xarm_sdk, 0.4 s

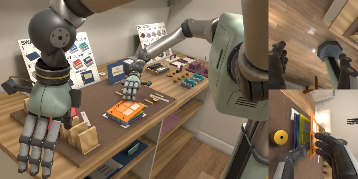R 420 -230 68, -5 93 -36, 9 37 92, 8, tips 0 -13 144, 23 12 146, 0 12 146, -23 12 146. L 494 402 269, 0 0 -100, 0 -100 0, 126, tips 0 76 145, 23 -74 147, 0 -74 147, -23 -74 147. Base. Camera 307 786 610, 9 -90 -43, -98 -16 14
right.set_servo_cartesian([420.1, -230.2, 68.5, 111.5, -6.2, -179.1])
right.set_gripper_position(53)
right.move_thumb(0.0, -13.2, 143.9)
right.move_index(23.0, 12.2, 146.0)
right.move_middle(0.0, 12.4, 146.4)
right.move_ring(-23.0, 11.7, 145.9)
left.set_servo_cartesian([494.4, 402.1, 269.3, -180.0, 0.1, 0.0])
left.set_gripper_position(850)
left.move_thumb(0.0, 75.7, 144.9)
left.move_index(23.0, -74.1, 146.5)
left.move_middle(0.0, -74.1, 146.5)
left.move_ring(-23.0, -74.1, 146.5)
base.move(0.0, 0.0, 0.0)

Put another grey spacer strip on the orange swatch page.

right.set_servo_cartesian([416.1, -238.1, 67.3, 130.6, -6.5, -179.2])
right.set_gripper_position(94)
right.move_thumb(0.0, -16.2, 144.6)
right.move_index(23.0, 14.9, 146.4)
right.move_middle(0.0, 14.8, 146.4)
right.move_ring(-23.0, 14.5, 146.3)
left.set_servo_cartesian([494.1, 402.2, 269.3, -180.1, 0.2, 0.0])
base.move(0.0, -0.1, 0.0)
